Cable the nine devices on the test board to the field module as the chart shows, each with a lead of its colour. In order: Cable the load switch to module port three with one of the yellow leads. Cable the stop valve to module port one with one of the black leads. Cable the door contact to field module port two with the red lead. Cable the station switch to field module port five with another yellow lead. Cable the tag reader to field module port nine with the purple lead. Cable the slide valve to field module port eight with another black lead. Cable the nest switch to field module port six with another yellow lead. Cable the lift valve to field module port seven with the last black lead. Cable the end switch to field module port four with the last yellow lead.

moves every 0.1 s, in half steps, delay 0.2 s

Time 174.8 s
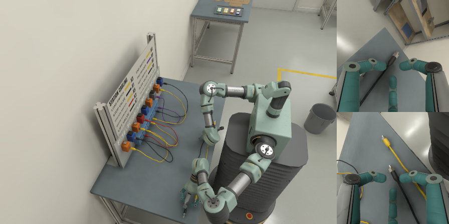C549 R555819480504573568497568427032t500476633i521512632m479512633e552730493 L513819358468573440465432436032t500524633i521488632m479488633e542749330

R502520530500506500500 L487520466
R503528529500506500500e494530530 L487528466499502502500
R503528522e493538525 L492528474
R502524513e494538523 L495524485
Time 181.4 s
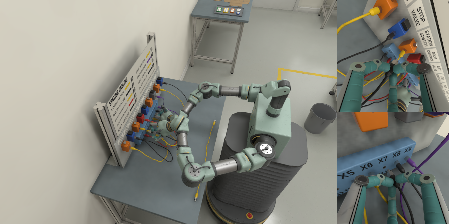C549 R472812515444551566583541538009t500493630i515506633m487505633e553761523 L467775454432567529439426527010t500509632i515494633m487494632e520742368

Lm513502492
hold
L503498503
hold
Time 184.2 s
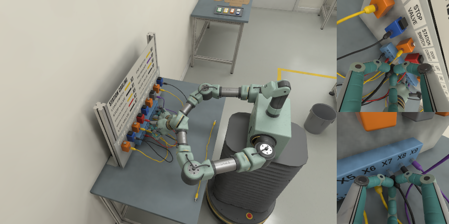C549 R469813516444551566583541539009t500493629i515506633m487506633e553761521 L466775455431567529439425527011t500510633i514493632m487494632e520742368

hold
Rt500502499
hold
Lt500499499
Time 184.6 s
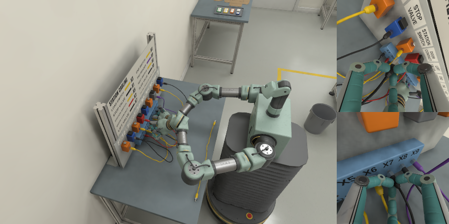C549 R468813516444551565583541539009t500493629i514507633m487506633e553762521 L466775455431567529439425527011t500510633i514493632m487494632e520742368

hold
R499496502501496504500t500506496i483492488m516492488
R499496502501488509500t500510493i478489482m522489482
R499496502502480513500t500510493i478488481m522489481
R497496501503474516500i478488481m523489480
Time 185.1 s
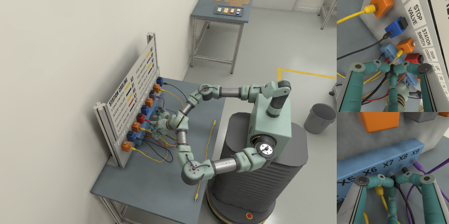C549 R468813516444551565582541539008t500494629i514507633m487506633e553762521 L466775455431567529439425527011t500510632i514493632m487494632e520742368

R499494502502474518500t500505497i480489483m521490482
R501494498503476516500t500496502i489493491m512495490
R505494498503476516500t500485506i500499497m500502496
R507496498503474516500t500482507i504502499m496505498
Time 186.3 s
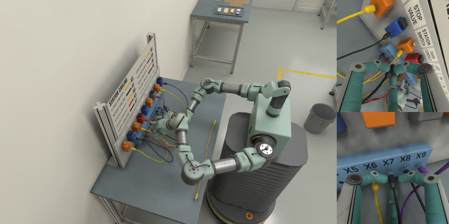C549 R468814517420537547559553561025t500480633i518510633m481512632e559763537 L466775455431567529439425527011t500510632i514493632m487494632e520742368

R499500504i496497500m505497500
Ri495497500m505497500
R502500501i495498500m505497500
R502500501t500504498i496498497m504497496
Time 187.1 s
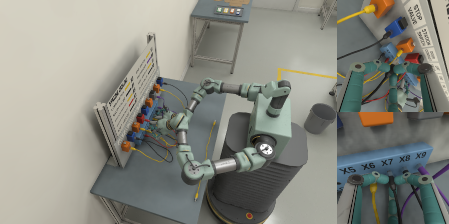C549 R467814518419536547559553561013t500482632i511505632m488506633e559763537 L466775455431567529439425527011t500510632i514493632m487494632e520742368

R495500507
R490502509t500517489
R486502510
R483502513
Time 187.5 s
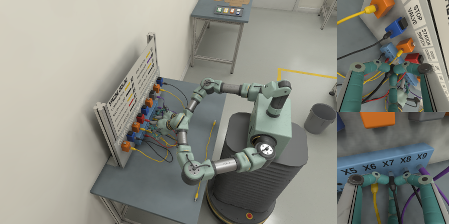C549 R467814518419536547559553561011t500483632i511506632m490506632e559763537 L467775455431566529439425527011t500510632i514493632m487494632e520742368

R483504513
R488504511
hold
hold
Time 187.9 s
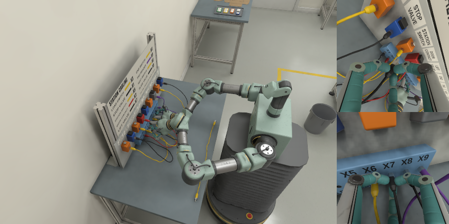C549 R466814518419536547559553561011t500483631i511506631m490506631e559763536 L467775455431566529439425527011t500510632i514493632m487494632e520742369

R497504508
R502504505
R505504504
R507504505t500516491i480488484m518489485 Li489503493
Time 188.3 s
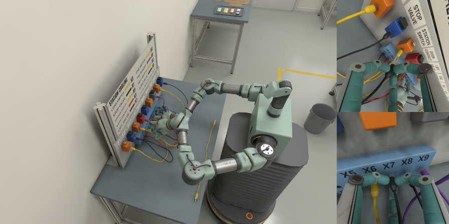C549 R466814518419536547559553561011t500483631i511506631m490506631e559763536 L467775455431567529439425527011t500510632i514493632m487494632e520742369

Rt500512494i485492489m513492490
Rt500504498i496498496m502498497
R505504504t500499500i505503500m494503501
Rt500498501i506504501m493504501
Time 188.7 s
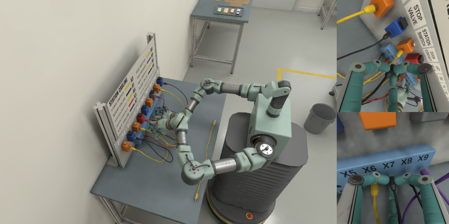C549 R466814518419536547559553561012t500483632i511506632m490506632e559763537 L466775455431567529439425527011t500510632i514493632m487494632e520742368

Rt500498501i506504501m494504501
Ri505504502m497502501
hold
Ri502503501
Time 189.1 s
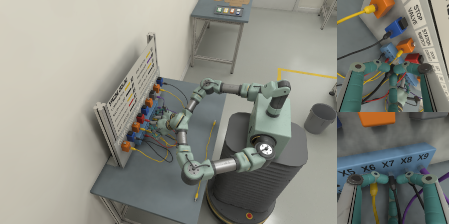C549 R466815518419536547559553561021t500481633i516508632m484509632e559763537 L466775455431567529439425527011t500510632i514493632m487494632e520742368

R506498502
R511496500
R526488492495510496500
R545476482491518490500i499502500
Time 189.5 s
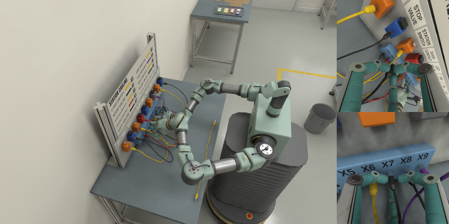C549 R466815518420537547559553561023t500480633i518510633m484509633e559763536 L466775455431567529439425527011t500510632i514493632m487494632e520742368

R570450470482528490500t500501499e492476493
R591424460475532493500i498499500
R602404458466534499500i499498500
R606396463461534501500m501499499 L505496504
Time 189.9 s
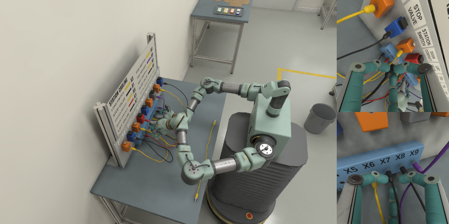C549 R473811516426543552567553551024t500481633i518512633m483510633e559762537 L466775455431567529439425527011t500510632i514493632m487494632e520742368

R604390475460532505500 L512496519
R606392495459532507500e518412534 L521498542
R608402525459532509500e534402553 L534498571
R607414557459532509500e555408577 L544500596
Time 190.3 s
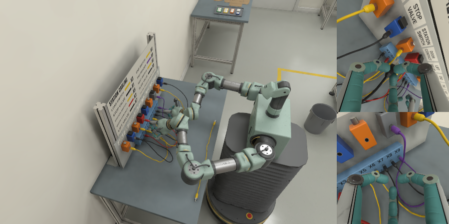C549 R490795510435553554574562527023t500481632i517510633m483509633e559754540 L467775456431567529439425527011t500510632i514493632m487493632e520742369

R601434587459532509500e576434597 L554502612
R593448609459532509500e594464612 L555500619
R584460621459532509500 L551498624
R579468625459532507500 L539502622
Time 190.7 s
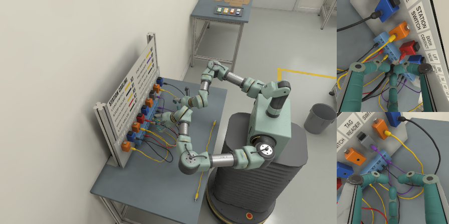C549 R508782521442563551572569496022t500481632i517510633m483509633e571737555 L474776473431567529439425527011t500510632i514493632m487493632e517740385

R572472621459532507500 L509512613
R563476609459530507500 L473524599
R547482582463526508500 L442534573
R531488556470522506500 L426536546502502501500
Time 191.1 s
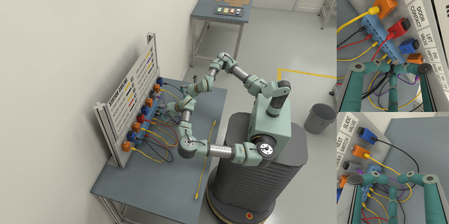C549 R519778539447571546567568471022t500481632i517510633m483509633e585737569 L478777490431567529439425527011t500510632i514493632m487493632e517739400

R516492527482514504500 L435530522
R507494509491508501500 L451522508
hold
hold
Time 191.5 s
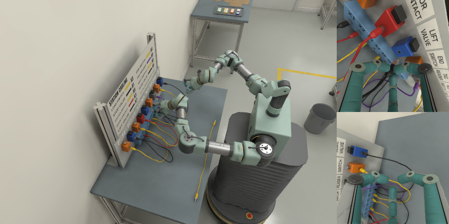C549 R524777548450577539560564453022t500481632i517510633m483509632e599739578 L467783499432567529439426527011t500510632i515493632m487493632e517746411

R503496499
hold
L501498496
hold
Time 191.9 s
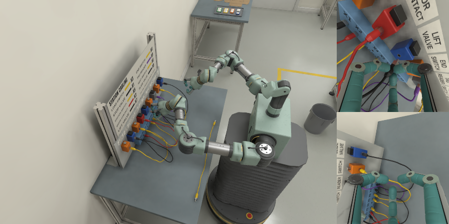C549 R524777549450577540560564452022t500481632i517510633m483509632e599738578 L465784499431566530439425527011t500510632i515493632m487493632e517746411

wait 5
R502496494 L501496496
hold
hold
L501498496
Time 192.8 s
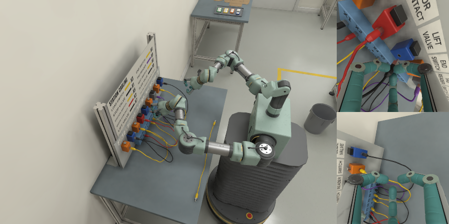C549 R524777548450577540560564452022t500481632i517510633m483509632e599738578 L465784499431566530439425527011t500510632i515493632m487493632e517747411

R501496496 L501498496
Lm513502491
hold
L499496496
L496496499
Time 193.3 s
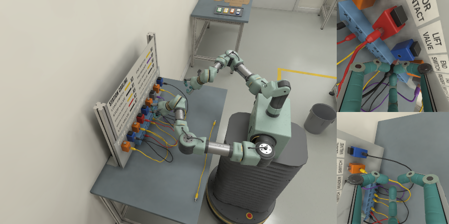C549 R524777548450577540560564452022t500481632i517510633m483509632e599738578 L465784499431566530439425527011t500510632i515493632m487493632e517747411

L492498497501498498500
L492498499
L494500500
L496498501
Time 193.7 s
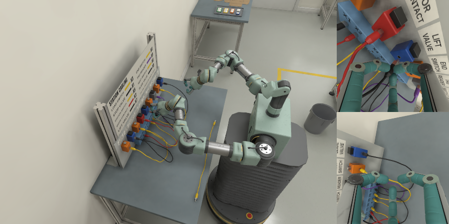C549 R524777548450577540560564452022t500481632i517510633m483509632e598738578 L464784499432567529439426526011t500510632i515493632m488493632e517747411

L496496499
L494496498
L494496498
L494496498
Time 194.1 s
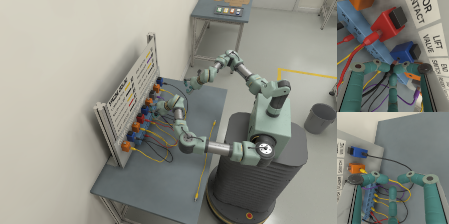C549 R524777548450577540560564452022t500481632i517510633m483509632e598738578 L463784499432567529438426526011t500510632i515493632m488493632e517747412

L494498500
L494498500501500504500
L494498500502500505500
hold
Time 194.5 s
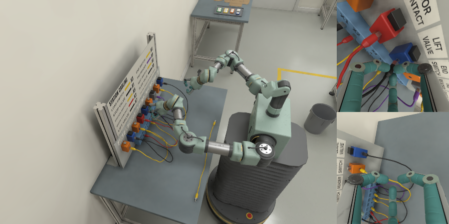C549 R524777548450577540560564452022t500481632i517510633m483509632e598738578 L462784499432567529438426526011t500510632i515493632m488493632e518747412

Lt500499500
Lm512503492
hold
hold
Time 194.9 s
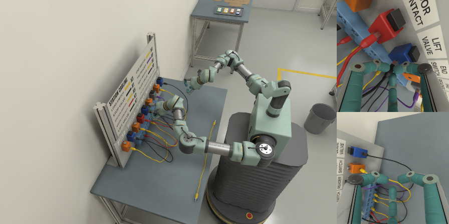C549 R524777548450577540560564452022t500481632i517510633m483509632e598738578 L461784500431565530440424526011t500510632i515493632m488493632e518748412

L499494497503498510500t500497499i485505490m514505490
L496494499506496519500t500492496i480508484m520508484
L496492499510494527500t500490494i477510481m522510481
L494492498511492529500t500493495i482508486m518508486
L497494497511492527500t500499499i493503496m507503496
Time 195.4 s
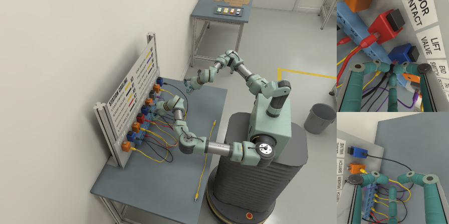C549 R524777548450577540560564452022t500481632i517510633m483509632e598738578 L461784500427561530444421524010t500508632i515492632m488492632e517749412

L499494496510492527500t500503501i501500500m499500500
L502496494510492527500t500505502i502499500m498499500
L505498493510492527500t500506502i503498500m497498500
L508508494509494522500t500506501i504498500m497498500
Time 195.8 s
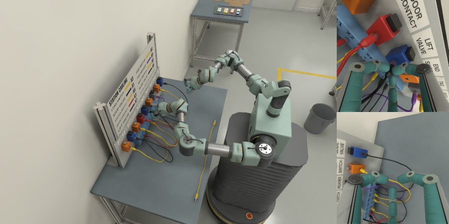C549 R524777548450577540560564452022t500481632i517510633m483509632e598738578 L461783500419550530453413518010t500507630i515492632m487493632e517752411

L508512496507496517500t500509500i504497500m495497500
L505516498504498512500t500507500i501499500m497499500
L503518499t500495500i496501500m504502500
Lt500495500m504502500
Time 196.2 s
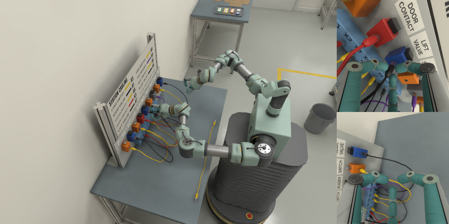C549 R524777548450577540560564452022t500481632i517510633m483509632e598738578 L461784499412538529464407512021t500516632i519490632m484490632e517757411

L499506497t500495500i496502500m504502500
Lt500501500i496502500m504503500
L499502497500500500500i496502500m504503500
Li500500499m504503500
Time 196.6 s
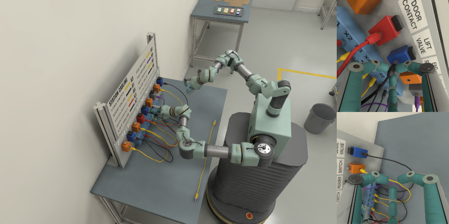C549 R524777548450577540560564452022t500481632i517510633m483509632e598738578 L461786500411534529467406511017t500514633i516491633m486492632e518759412

L498500499t500497499i497502498m503501498
Lt500491495i489506492m510505492
Lt500485490i482510486m517509485
L499500497t500484489i481511484m518511483
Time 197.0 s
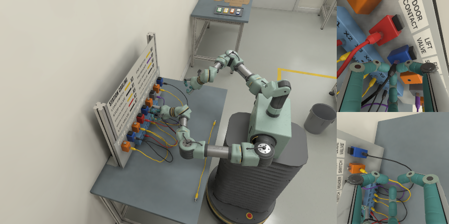C549 R524777548450577540560564452022t500481632i517510633m483509632e598738578 L461786500411534529468406511014t500516633i514492632m489494633e518759412

L499500497m518510484
L496502499i482511485m517510485
L492504499i483510486
L489504500
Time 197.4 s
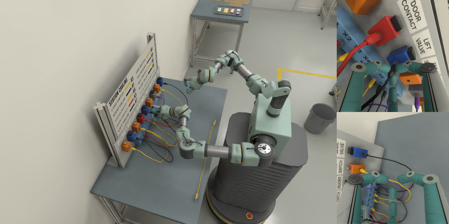C549 R524777548450577540560564452022t500481632i517510633m483509632e598738578 L460785500410534529468406511011t500515632i512493631m490495631e518759412

L485504501
L480504503
L477504505
hold
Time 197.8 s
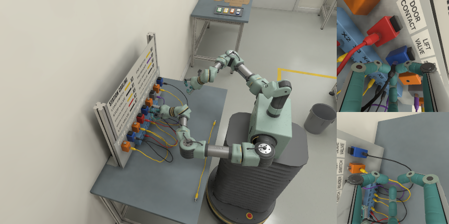C549 R524776548450577540560564452022t500481632i517510633m483509632e598738578 L460785500410534529468406511011t500514631i512493630m490495631e518759412

hold
L487506500
hold
hold
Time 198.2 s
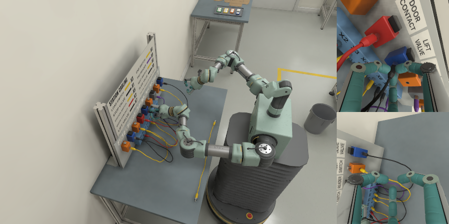C549 R524776548450577540560564452022t500481632i517510633m483509632e598738578 L459785500410534529468406511011t500514631i512493630m490494630e518759413

R502496494 L494506498
R505492491 L499506496
L502506494
R505494491 L505506493t500489493i486508490m514508489
R512500485 Lt500496498i495503497m505503497
R519504475 L504504495t500500499i500499500m500499500
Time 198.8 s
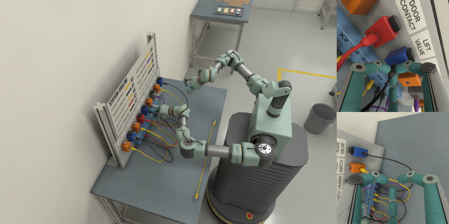C549 R525776547450577540560564452022t500481632i517510633m483509632e598738578 L459785500410533529469406511011t500514631i512493630m490495630e518759413

R525508464 L504504495t500501499i501498500m499498500
R529512461 L508500494t500502499i502498500m498498500
R529514461 L523492489
R529516461 L540482482e496490486
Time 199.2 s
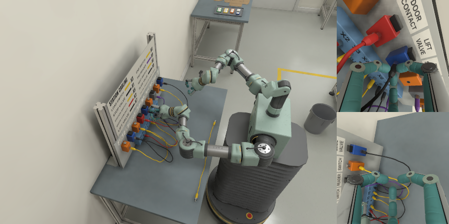C549 R527777545450577540560564452022t500481632i517510633m483509632e598736577 L459786500411534529468406511014t500517632i513493631m488494631e518759412

R529516461 L562466475i499500500m498499500
R529514459 L578454470t500500501i501500501m498498501
R530514462497504497500 L592444467t500501501m497498501
R528514463496508494500 L596440464t500501501i502499501
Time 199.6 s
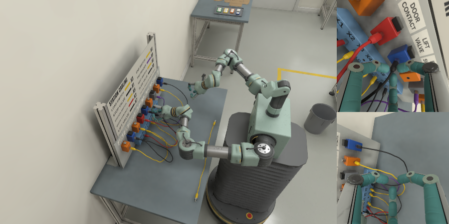C549 R531780539450577540560564452022t500481632i517510633m483509632e596735576 L464784498411534529467406511017t500518631i514491631m487493631e517758410

R528514463494514494500 L594440455496500488500i502499501
R526514463494520494500 L590446445493498478500
R527514461492522493500 L582458431489494464500
R527516461494524494500 L572472417488490457500
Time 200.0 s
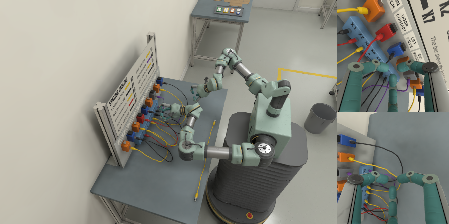C549 R536782533453579540560562449022t500481632i517510633m483509632e592731573 L479776493411535529467406512021t500519632i516491632m484491632e517756407

R529516461494524494500 L562486408489480458500
R529514461493524495500 L554498400493470461500
R529514461493522495500 L548508396495460471500
R529516461493522495500e465484462 L544512393497454478500
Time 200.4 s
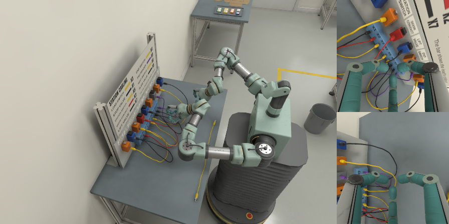C549 R540785527460581542555558440022t500481632i517510633m483509632e586725567 L491772481419554523448416515022t500519632i516491632m484491632e516747401

R528516463493522495500e467488463 L543516392498450487500
R528518463494524494500e465488460 L540516393501448492500
R528516463496524494500e466486458 L542518394502446494500
R528516463495524496500t500495500i503502500m496502500 L543518392501446496500
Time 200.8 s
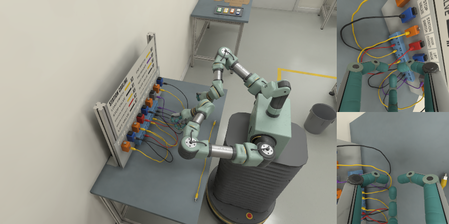C549 R544788521468584544548554431022t500481632i517510633m483509632e581721561 L498774464424565505435424503022t500519632i516491632m484491632e518732396

R530516464497524497500i504502500m496503500 L541518391501446496500
R530516464497524497500 L538518393501446496500t500505501i504498501m496497501
R528516463497524497500 L539516395501446496500
R529518461497524497500 L542516394501446496500m496497500
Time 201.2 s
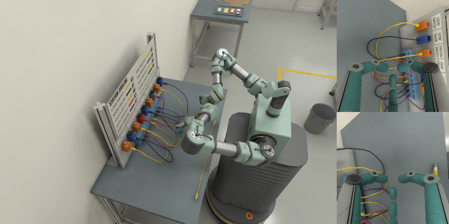C549 R549791516476586545539551424028t500478632i519511633m481511632e576718554 L505778446427567485435425483022t500519632i516491632m484491632e522717394

R529516461499524497500 L542516394501448496500i502499500m498499500
R530516462501524498500 L540518393501448496500
R528516463503524499500 L538520393501448496500e510486461
R528518463503524499500 L538522393501448496500
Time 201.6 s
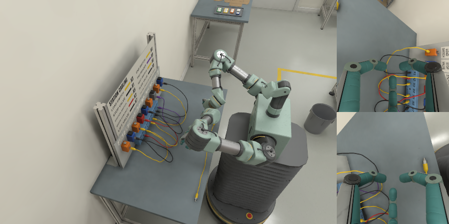C549 R554795510484587547530550418032t500476632i521512633m479512633e571716546 L511781428436568465442427464031t500524633i520489633m480488633e526708392

R525520464505524498500 L538520393502448494500
R525520464505524498500 L540520393502448494500
R527522465507524498500 L540518393502448494500
R528522468508524501500 L542520394501448496500e509510427
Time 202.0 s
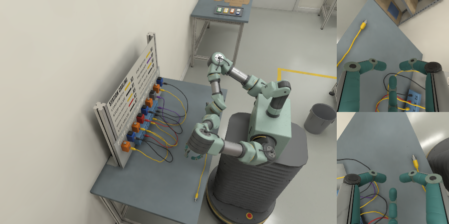C549 R558798504491586550519551416032t500476632i521512633m479512633e566714536 L518784410449570450453429448031t500524633i521488633m480488633e528705385

R530524470508522501500 L540530400502448494500
R528526474510522501500e473518446 L535542406502450494500
R527532478510522501500 L528562421502456494500
R525534483511520500500 L520574437501464496500
